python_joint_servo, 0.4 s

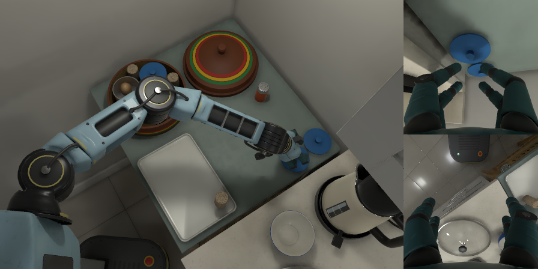R joints 72 11 -66 111 80 -115 4, 349 16 1098, 0 0 -100, 0 100 0, 112, tips 19 -66 131, 19 66 131, -19 66 131, -19 -66 131. L joints 71 56 -90 67 -118 44 134, 645 458 928, 53 18 -83, -33 94 -1, 30, tips 18 23 130, 19 -23 130, -19 -22 131, -19 23 131. Torso joints 780. Base. Camera 382 92 1898, -3 38 -93, 100 8 0
right.servo_j([1.258, 0.193, -1.143, 1.935, 1.390, -2.012, 0.064])
right.gripper.move(0.112)
right.move_thumb(0.019, -0.066, 0.131)
right.move_index(0.019, 0.066, 0.131)
right.move_middle(-0.019, 0.066, 0.131)
right.move_ring(-0.019, -0.066, 0.131)
left.servo_j([1.242, 0.980, -1.571, 1.172, -2.058, 0.763, 2.346])
left.gripper.move(0.030)
left.move_thumb(0.018, 0.023, 0.130)
left.move_index(0.019, -0.023, 0.130)
left.move_middle(-0.019, -0.022, 0.131)
left.move_ring(-0.019, 0.023, 0.131)
torso.move(0.780)
base.move(0.000, 0.000, 0.000)

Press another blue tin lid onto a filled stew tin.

right.servo_j([1.258, 0.193, -1.143, 1.934, 1.390, -2.011, 0.062])
left.servo_j([1.241, 0.957, -1.572, 1.146, -2.086, 0.757, 2.368])
left.move_middle(-0.019, -0.023, 0.131)
left.move_ring(-0.019, 0.022, 0.131)
